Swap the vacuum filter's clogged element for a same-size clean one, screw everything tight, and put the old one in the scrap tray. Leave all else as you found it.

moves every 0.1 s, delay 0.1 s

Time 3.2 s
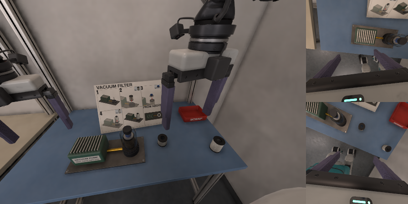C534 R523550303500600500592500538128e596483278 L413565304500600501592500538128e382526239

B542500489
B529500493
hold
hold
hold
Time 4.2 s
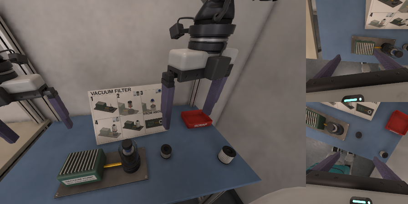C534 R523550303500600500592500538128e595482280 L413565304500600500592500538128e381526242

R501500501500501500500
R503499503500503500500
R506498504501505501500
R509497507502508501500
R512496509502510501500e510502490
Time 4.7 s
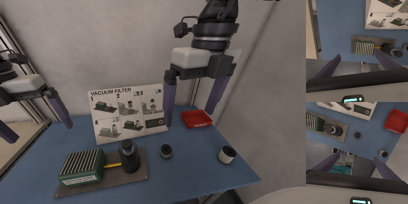C534 R526549304499600501595501531128e597483278 L413565304500600500592500538128e381526242

R515495511502513502500e512502488
R518495512502516503500e516505487
R522495512502518503500e517507487
R525496513502520503500e519509485
R526496513502522504500e520511484
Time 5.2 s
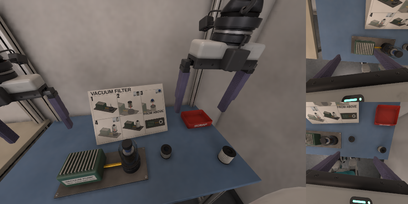C534 R535547310495600505600505504128e604486273 L413565304500600500592500538128e381526242

R528498512501523505500e521514484
R530500511500524506500e522517484
R530502511499525507500e522520485
R529504509498526507500
R528507508497526508500
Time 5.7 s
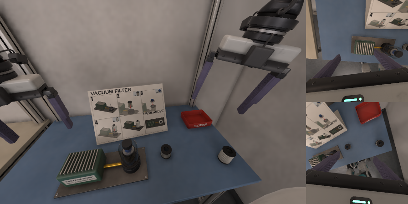C534 R551547316486599509590517460128e616495265 L413565304500600500592500538128e381526242

R525510507496526508500
R522514506495525508500
R518517505493524508500e515529496
R513519504492523508500e514533501
R509521504491522508500e511533504
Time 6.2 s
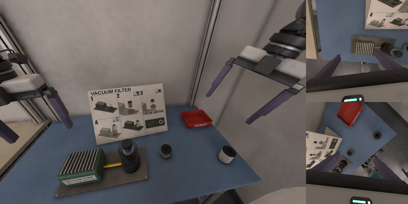C534 R563554320474596509558523422128e627511260 L413565304500600500592500538128e381526242

R503523503490520507500e508532508
R498523503489518506500e505532513
R493523503489516504500e502530517
R490522504489515502500e499526520
R486520503490513501500e497524522
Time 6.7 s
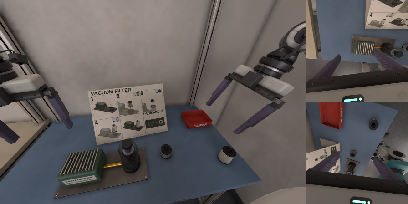C534 R562566321464593501524511404128e631529265 L413565304500600500592500538128e381526242

R484518503491512500500e495521524
R483516503491511498500e492515525
R483515503492510496500e490511525
R483513503493510495500e489508524
R485510503495509494500e488503523 Le501499500
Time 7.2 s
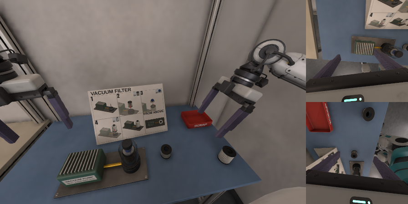C534 R553575323466594493503493400128e627538278 L413565304500600500592500538128e381526242

R487508504496509493500e488498521 Le501500500
R488506505498509492500e488496519
R490505505499509491500e487493518
R493505505499508491500e488490516
R495503505500507492500e489491514
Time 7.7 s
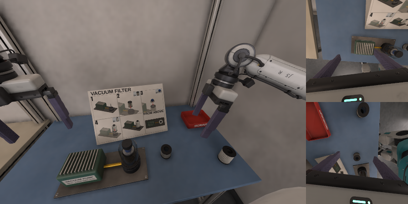C534 R547579326479597492484489402128e621537290 L413565304500600500592500538128e381526242

R497501505501507492500e490491512
R499501505502507492500e491487509
R500500505502507493500e493489507
R500499505502506494500e493489506
R501499504502505494500e494490505
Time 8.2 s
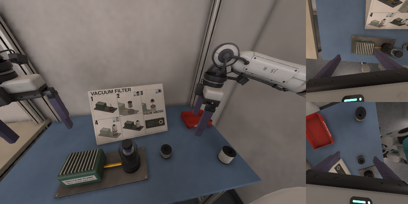C534 R546580328493600496470494405128e615532296 L413565304500600500592500538128e381526242

R502498504503505495500e494491504
R502499503502504496500
R501499502501502498500
R501500501501501499500
hold
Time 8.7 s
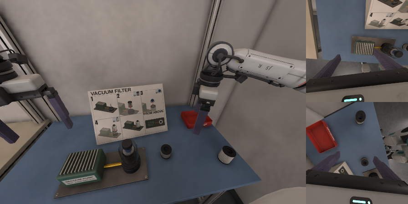C534 R547579330500600500463500407128e613528298 L413565304500600500592500538128e381526242

R500500500500500500500
hold
hold
R500500500500512500500 L509502501500505500500e502497502
R500500500500526500500 L520504502500512500500e505491504
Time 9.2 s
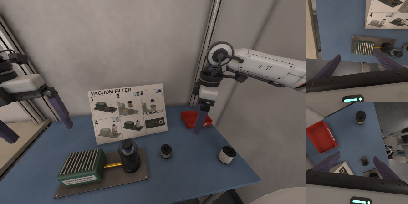C534 R547579330500600500461500408128e613528298 L414565304500600500593500538128e381526242

R500500500500539500500 L533506504500520500500e510484508
R500500500500549500500 L543508505500526500500e515480512
R500500500500554500500 L547508505500529500500e518487518
R500500500500555500500 L548508505500529500500e520496522
R500500500500555500500 L548509505500528499500
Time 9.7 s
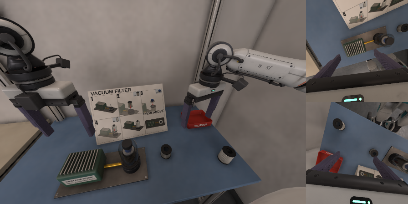C534 R546580330500600500405500468128e612527298 L434569306499600500600501495128e388519248

R500500500500554500500 L547509505500528499500
R500500500500555500500e501496498 L547509506500528499500
R500500500500555500500 L547509506500528500500
R500499500500555500500 L547509505501529500500
R500500500500553500500 L545509505501528499500
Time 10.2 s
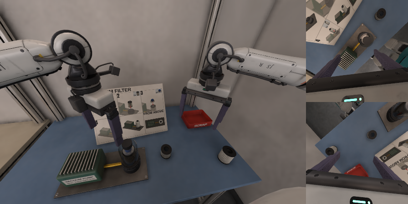C534 R547579330500600500424500565128e613526297 L460574309499600500583500444128e402520261

R500500500500543500500 L536507504500522499500
R500500500500530500500 L524504503500514499500
R500500500500516500500 L512502501501507500500
hold
hold
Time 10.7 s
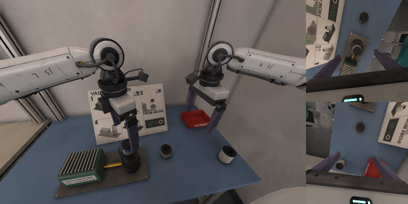C534 R547579330500600500473500596128e613526297 L474577310500600500562501422128e413522268

R500500500500500500500
hold
hold
L500510500500501499460
L500520500500503499460e497517503
L499528499500503500460e497530505
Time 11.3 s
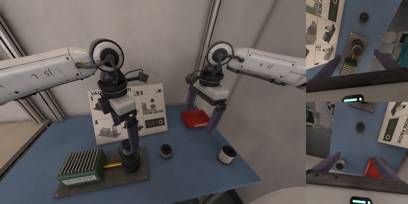C534 R547579330500600500473500596128e613526297 L474578310500600501562500422128e412523268

L500529499500502500500e498538505
L500522500500501500460e501529504
L500513500500501500460e500515501
L500505500500500500460e500506500
Re500497499 L500502500500500500460
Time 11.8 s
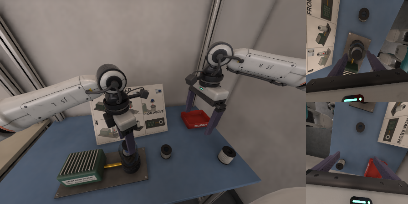C534 R547580330500600500473500596128e613526297 L474591310500600500559500419061e412537270

L500499500500500500460
hold
hold
hold
hold
hold
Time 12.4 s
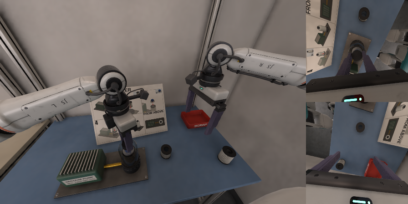C534 R547579330500600500473500596128e613525297 L474591310500600500560500420038e411538270

hold
hold
L500498499
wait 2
L500498499500486500500
L500498499500469500500
L500498499500455500500e499491499
L500498499500447500500e500485499
L500498499499444500500
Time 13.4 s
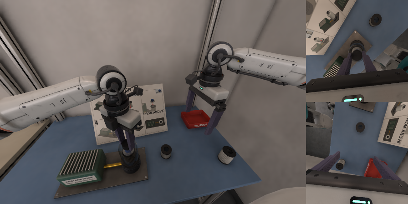C534 R547579330500600500473500596128e613525297 L474591310500600501590500457038e411536269

L500498499499444500500
L500498499499445500500
L501498499499445500500
L501498499499444500500
L501498499499444500500
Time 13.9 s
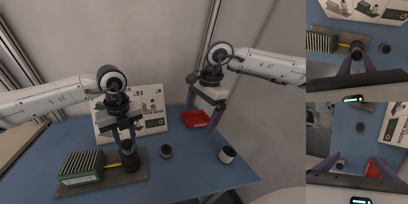C534 R547579330500600500473500596128e613525297 L474591310500600501582500557038e411533269

L501498499499445500500
L501498499499445500500
L501498499499445500500
L501498499500445500500
L501498499500444500500
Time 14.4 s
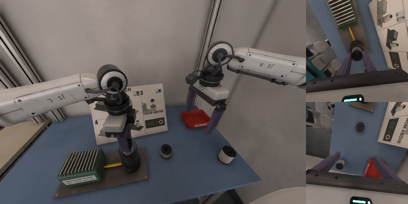C534 R547579330500600500473500596128e613525297 L474591310500600500493500600038e411531269

L501498499500444500500
L501498499500445500500
L501498500500445500500
L501498500500444500500
L501498500500444500500
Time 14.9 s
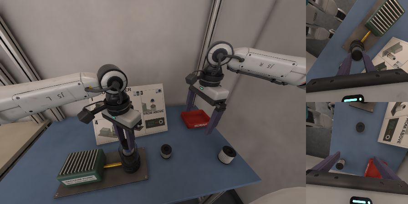C534 R547579330500600500473500596128e613525297 L474590310500600500410500544038e412528269

L501498500500445500500
L501498500500445500500
L501498500500445500500
L501498500500444500500
L500498500500444500500
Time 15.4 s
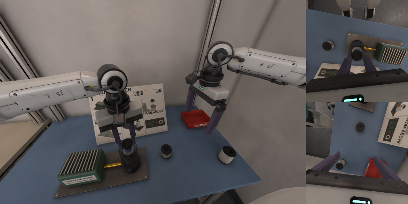C534 R547579330500600500473500596128e613525297 L474590310500600500417500444038e412526268

L500498500500445500500
L500498500500445500500e501490498
L500498500500447500500
L500498499500460500500
L500498499500473500500
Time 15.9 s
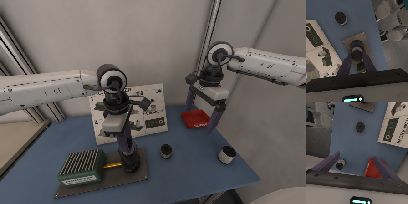C534 R547579330500600500473500596128e613525297 L474590310500600500502500400038e412521267

L500498499500480500500
L500498499500482500500
L501499499500482500500e504486497
L502499498500482500500e517453489
L502499497499479500500e536427480
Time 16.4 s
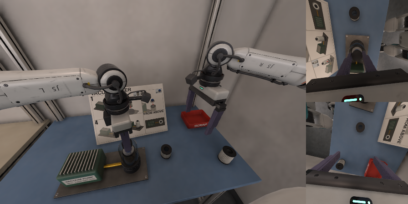C534 R547579330500600500473500596128e613525297 L474590310500600500539500408038e413518266

L501499498499476501500e551429476
L501499499500478501517e548451480
L500499499500488501500e528476489
hold
L499499500
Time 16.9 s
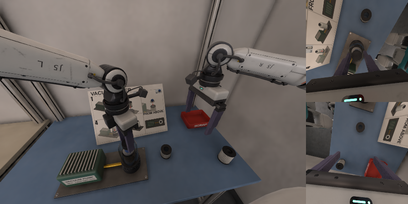C534 R547579330500600500473500596128e613525297 L474590310501600500566499425056e431490257

L499500500500500501500
hold
hold
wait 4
L500501500
hold
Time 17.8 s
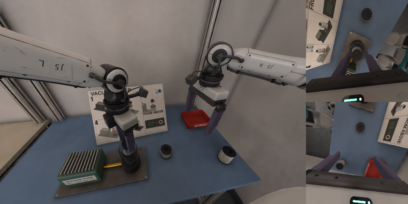C534 R547580330500600500473500596128e613525297 L474590310500600500566500425056e432490257

L500501500
hold
hold
L500500500500514500500
L500500500500531500500
L500500500500544500500
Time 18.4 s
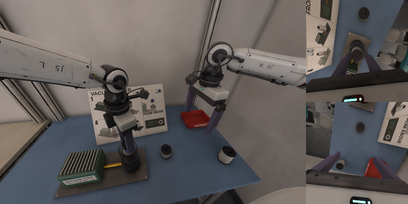C534 R547580330500600500473500596128e613525297 L474590310500600500554500416056e431490257

L500500500500551499500
L500500500500554499500
L500500500500555500500
L500500500500555500500
L500500501500555500500
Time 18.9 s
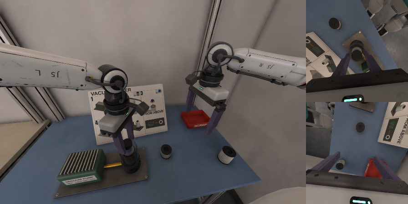C534 R547580330500600500473500596128e613525297 L474590310500600500461500408056e423498261

L500500501501555500500
L500500500501555500500
L500500499500555500500
L500500500500555500500e494511503
L500500501500555500500
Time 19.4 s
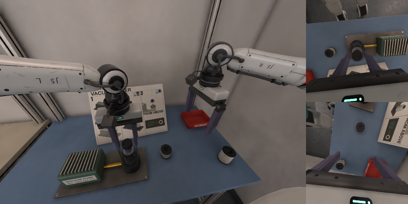C534 R547580330500600500473500596128e613525297 L474590310500600500401500487056e417506263

L500500500500556500500
L500500500500556500500
L500500500500555500500
L500500500500555500500
L500500500500555500500e497509502
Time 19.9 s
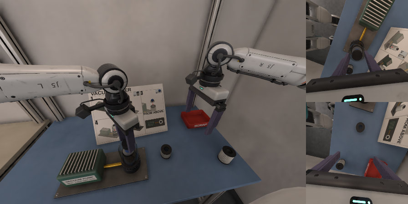C534 R547579330500600500473500596128e613525297 L474590310500600500439500579056e414512265

L500501500500555500500
L500500500500555500500
L500500500499555500500
L500500500500556500500
L500501500500556500500e498506501
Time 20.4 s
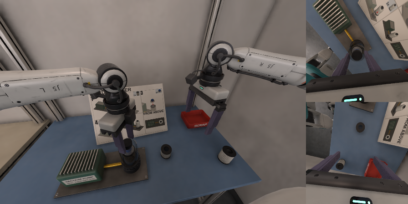C534 R547579330500600500473500596128e613525297 L474590310500600500538500593056e413518267

L500500499500555500500
L500500499500555500500
L500500500500555500500
L500500500500555500500
L500500501500555500500
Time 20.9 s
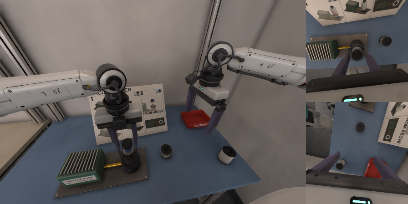C534 R547579330500600500473500596128e613525297 L474590310500600500599500514056e411523267

L500500500500556500500
L501500500500554500500e501502501
L500500500501547500500
L500500500501537500460e499517503
L499501500500521500460e500528505
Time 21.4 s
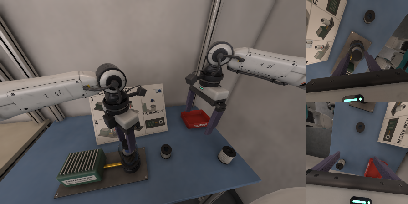C534 R547579330500600500473500596128e613525297 L474590310501600500569500427056e411526268

L499501500500507500460e502520504
L500500500
L501500500500500501460
L500500500500500501490
L500500500500499500490
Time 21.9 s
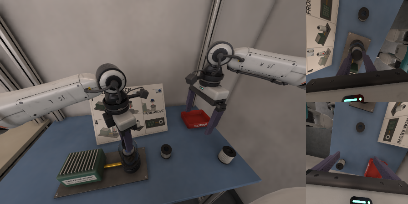C534 R547579330500600500473500596128e613525297 L474590310500600500559500419039e411533269

L500500500500499500490
hold
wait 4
L501500500500486500500
L501499500500470500500
L501499500500457500500
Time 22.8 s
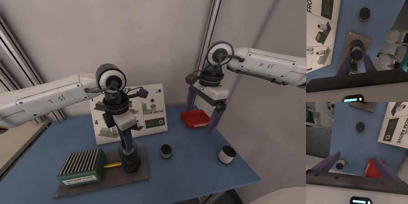C534 R547579330500600500473500596128e613525297 L474590310500600500566500425039e411533269

L501499500500449500500
L500499500500445500500
L500499500500445500500
L500499500500445500500
L500499500500444500500
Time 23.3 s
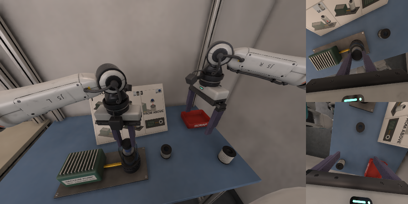C534 R547579330500600500473500596128e613525297 L474590310500600500600500508039e411532269

L500499500500444500500
L500499500499445500500
L500499500499445500500
L500499500499444500500
L500499500499444500500
